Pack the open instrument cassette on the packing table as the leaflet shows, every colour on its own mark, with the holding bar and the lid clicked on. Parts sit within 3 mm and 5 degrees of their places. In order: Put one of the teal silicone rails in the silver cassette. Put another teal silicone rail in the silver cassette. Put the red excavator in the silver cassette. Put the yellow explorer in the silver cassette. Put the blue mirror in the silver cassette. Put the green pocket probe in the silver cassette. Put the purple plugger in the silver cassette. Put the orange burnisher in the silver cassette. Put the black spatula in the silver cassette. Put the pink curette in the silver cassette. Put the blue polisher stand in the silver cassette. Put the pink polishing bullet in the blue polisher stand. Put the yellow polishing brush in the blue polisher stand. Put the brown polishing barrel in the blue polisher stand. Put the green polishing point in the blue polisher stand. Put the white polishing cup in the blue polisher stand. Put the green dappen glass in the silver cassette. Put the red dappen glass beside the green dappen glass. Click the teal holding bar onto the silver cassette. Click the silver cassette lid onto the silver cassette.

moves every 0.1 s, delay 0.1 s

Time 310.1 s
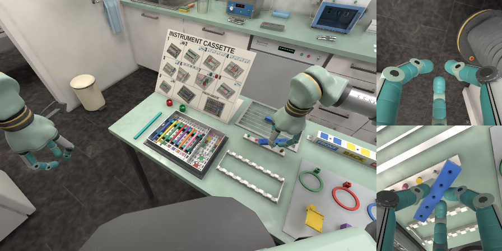C549 R576625339501600498505498400018t500477647i512509645m490509645e630566292 L410607311501600500599499516020t500518646i516491647m485491647e363544258 E489549

R461499505500478500500
R461498505500478500500
R461498505500478500500
R460497506499478500500
R460498506499479499500
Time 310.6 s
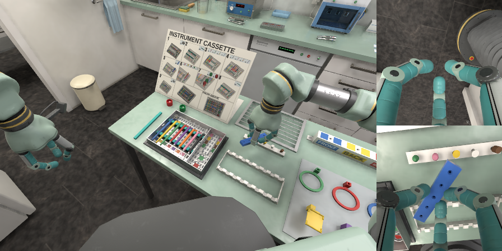C549 R561625342502600498534497406018t500477647i512509645m490509645e620569305 L410607311501600500599499516020t500518646i516491647m485491647e363544258 E489549

R459498507499479500500m501494499
R459499506500479500500
R460499505500478500500t500508497i497496498m504495497
R462500504500478500500
R463502504499479500500
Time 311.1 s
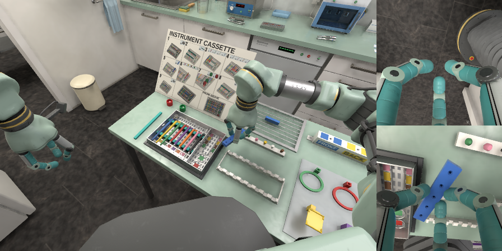C549 R542625345504600498564496423018t500477647i512509645m490509646e606569316 L410607311501600500599499516020t500518646i516491647m485491647e363544258 E489549

R463505504499480500500
R466509505499484499500
R470513505499489499500
R477513504499494499500
R483511502500496500500
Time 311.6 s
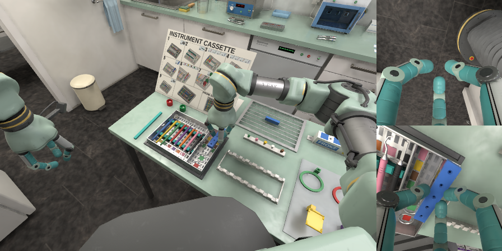C549 R528629347506600497581494441017t500477647i512509645m490509645e593570325 L410607311501600500599499516020t500518646i516491647m485491647e363544258 E489549

R491506501
hold
hold
R501498499500500500500
hold
hold
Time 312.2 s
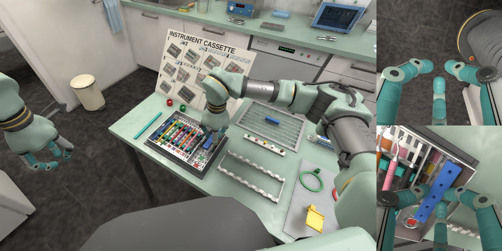C549 R524631348506600497582494444017t500477647i512509645m490509645e588572326 L410607311501600500599499516020t500518646i516491647m485491647e363544258 E489549

hold
hold
hold
R502499499
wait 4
R501499499m502494498
R501500499
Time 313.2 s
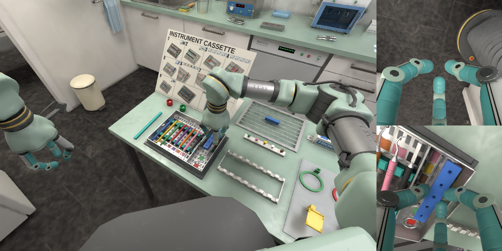C549 R525631348506600497582493444017t500477647i512509645m490509645e588572326 L410607311501600500599499516020t500518646i516491647m485491647e363544258 E489549

R501501498
R500503498
R500503498
R500503498
R500503499
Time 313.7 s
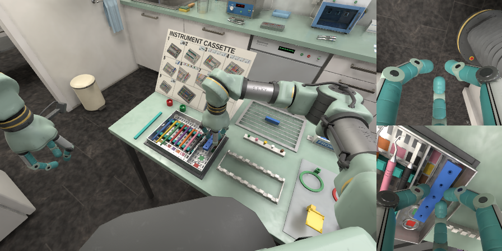C549 R525633347506600497582493444017t500477647i512509645m490509645e588572326 L410607311501600500599499516020t500518646i516491647m485491647e363544258 E489549

R500504499
R500505499
R501505499
R501504499
R502503499
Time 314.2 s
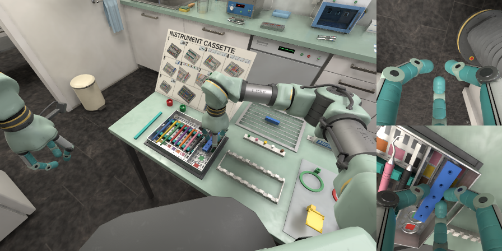C549 R525635347506600497582493444017t500477647i512509645m490509645e588574326 L410607311501600500599499516020t500518646i516491647m485491647e363544258 E489549

R502503498
R501504497
R501504498
R500504499
R501498499
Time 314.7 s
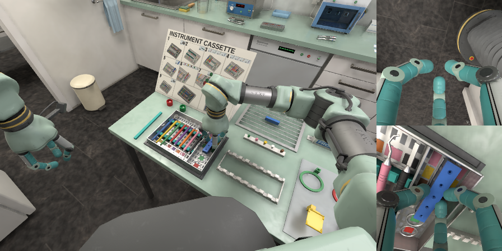C549 R525637347506600497582493444017t500477647i512509645m490509645e588575326 L410607311501600500599499516020t500518646i516491647m485491647e363544258 E489549

hold
hold
hold
hold
hold
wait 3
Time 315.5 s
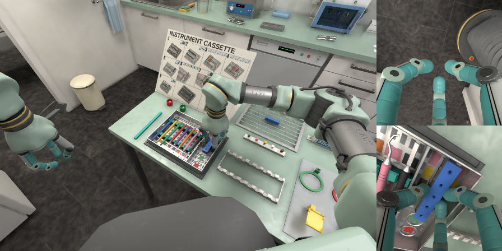C549 R525637347506600497582493444017t500477647i511509645m490509645e588575326 L410607311501600500599499516020t500518646i516491647m485491647e363544258 E489549

Rm504495498
R500499500
hold
R500499501
hold
hold
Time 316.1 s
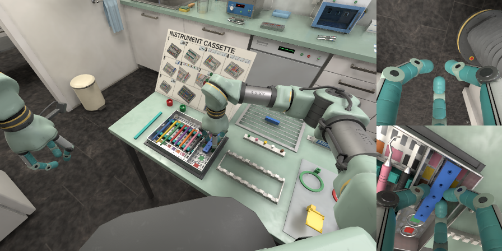C549 R525637348506600497582493444017t500477647i511509645m491509646e588575326 L410607311501600500599499516020t500518646i516491647m485491647e363544258 E489549

hold
R500497499t500505498i498498499m502496498
R500496499t500502500i500499500m501499500
R500495499t500499500i501500500m499500500
R500494499t500498500i502501500m498501500
Rt500497499i503502500m497502500
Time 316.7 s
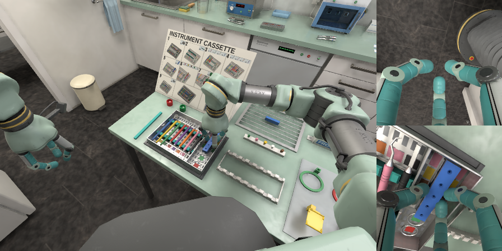C549 R525636348506600497582493444019t500475648i512509645m490509646e588574326 L410607311501600500599499516020t500518646i516491647m485491647e363544258 E489549

hold
Rt500501500i505502501m493503501
Rt500503500i505501501m493501501
Ri505501501m494501501
Rm496500500
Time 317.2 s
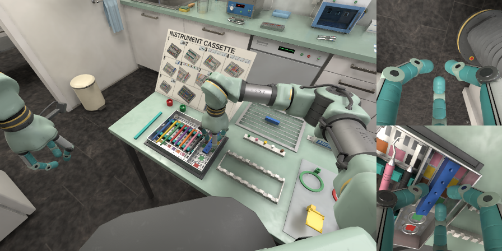C549 R524635348506600497582493444028t500476647i518511646m483512647e588574326 L410607311501600500599499516020t500518646i516491647m485491647e363544258 E489549

hold
R501499499
R501500499
R502501500t500501499
Rt500504499i497497499m504497499
Rt500501500i499499500m501499500
Rt500503499i497498499m503498499
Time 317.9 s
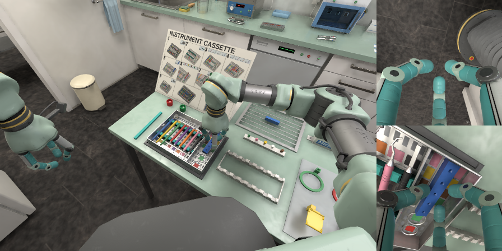C549 R525636348506600497582493444029t500478646i519511646m480511646e588574326 L410607311501600500599499516020t500518646i516491647m485491647e363544258 E489549

Rt500501501i500500501m500500501
Rt500502499i497499499m503498499
Rt500501501i499500501m501499501
Rt500502499i497498499m503498499
Rt500503499m503498499
Rt500501500i500499500m501500500
Rt500502499i498499499m503499499
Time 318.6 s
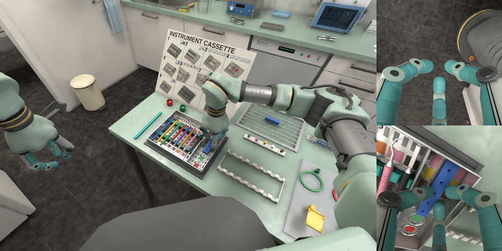C549 R525636348506600497582493444018t500482646i515509645m485508646e588574326 L410607311501600500599499516020t500518646i516491647m485491647e363544258 E489549

Rt500501500
hold
Rt500501500
Rt500498501i502501502m497501502
Rt500498501
R501498499
R500492499501498502500
R501486499502496503500
R504480500502492505500
R508478500502488505500
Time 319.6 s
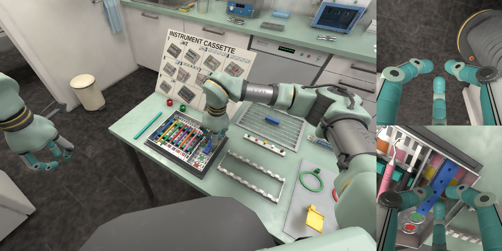C549 R525634348504600498583495445020t500482646i516509647m485509647e589573326 L410607311501600500599499516020t500518646i516491647m485491647e363544258 E489549

R514482501502483504500
R518487501501480502500
R521493501500478500500
R522495500500478500500
R522495500500477500500
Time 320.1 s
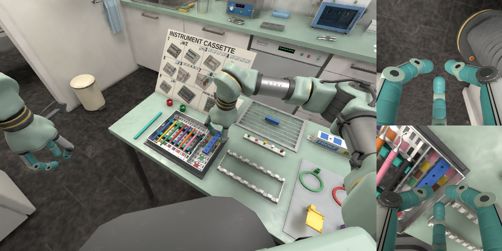C549 R530628349500600500594500466020t500482646i516509647m485509647e596568323 L410607311501600500599499516020t500518646i516491647m485491647e363544258 E489549

R521495500500477500500
R521495501500477500500
R521496501500478500500
R522496501500478500500
R521496500500478500500
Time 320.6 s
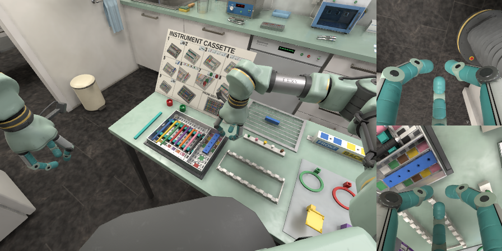C549 R538626349500600500600500496020t500482646i516509647m485509647e603564320 L410607311501600500599499516020t500518646i516491647m485491647e363544258 E489549

R521496500500478500500
R522497499500478500500
R523498500500478500500
R524499500500477500500
R524501500500477500500
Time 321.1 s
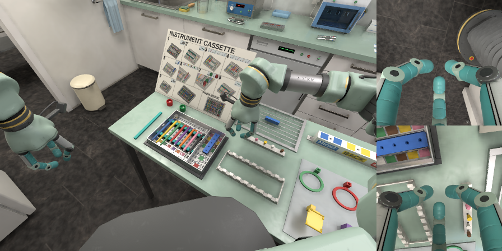C549 R548625350500600500595500531020t500482646i516509647m485509647e609560316 L410607311501600500599499516020t500518646i516491647m485491647e363544258 E489549

R525502500500478500500
R524502501500478500500
R523501501500478500500
R522502501500477500500
R522503500500478500500
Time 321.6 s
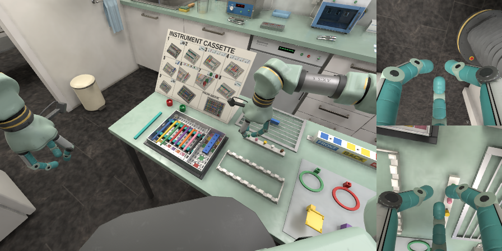C549 R558626351500600500580500561020t500482646i516509647m485509647e615558311 L410607311501600500599499516020t500518646i516491647m485491647e363544258 E489549

R520504500500480500500
R517505499500483500500t500501500
R512508499500487500500
R509511498500491500500
R505509498500495500500
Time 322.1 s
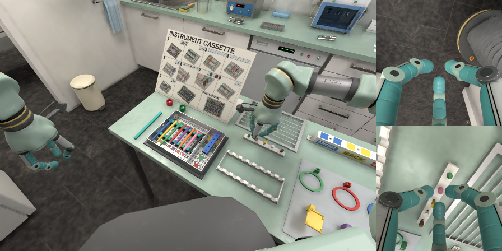C549 R566629351500600500559500580019t500482646i516509647m485509647e619557307 L410607311501600500599499516020t500518646i516491647m485491647e363544258 E489549

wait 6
R499498499
hold
hold
R499499499
R499501500
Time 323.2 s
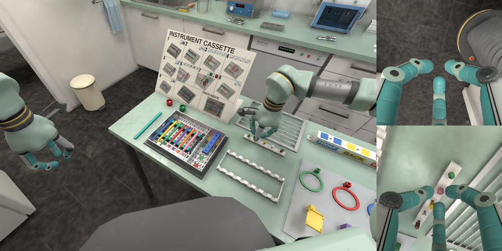C549 R567631351500600500556501583019t500483646i516509647m485509647e620558306 L410607311501600500599499516020t500518646i516491647m485491647e363544258 E489549

R499502501
R500503501
R500503501
R500504501
R500505501
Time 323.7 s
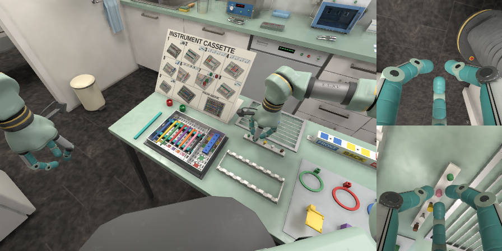C549 R567632351500600500556501583019t500483646i516509647m485509647e619559307 L410607311501600500599499516020t500518646i516491647m485491647e363544258 E489549

R501505500
R501505500
R501505499
R501505499
R500504498
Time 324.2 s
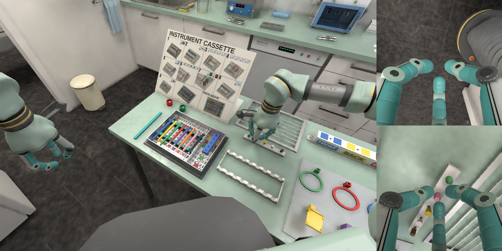C549 R567635352499600500556501583019t500483646i516509647m485509647e619560307 L410607311501600500599499516020t500518646i516491647m485491647e363544258 E489549

R500503499
R500502499
hold
hold
hold
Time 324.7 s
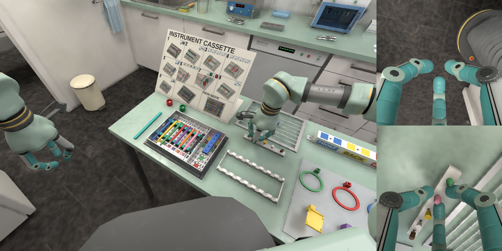C549 R567637352500600500556501583019t500483646i516509647m485509647e619561307 L410607311501600500599499516020t500518646i516491647m485491647e363544258 E489549

R500499498
hold
hold
R500499498
hold
R500499497
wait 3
R500498499
R500497499t500504500i496498500m504498500
Rm505497500
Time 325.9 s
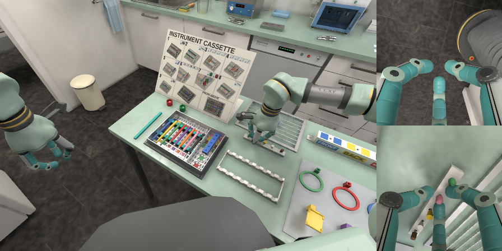C549 R567637351500600500556501583019t500483646i516509647m485509647e619561307 L410607311501600500599499516020t500518646i516491647m485491647e363544258 E489549

Rt500504500i495497500m505497500
R499498499t500504501i495497500m505497500
Rt500504500i495497500m501500499
Rt500505500i495497500
Rt500502498i497498498m506497497
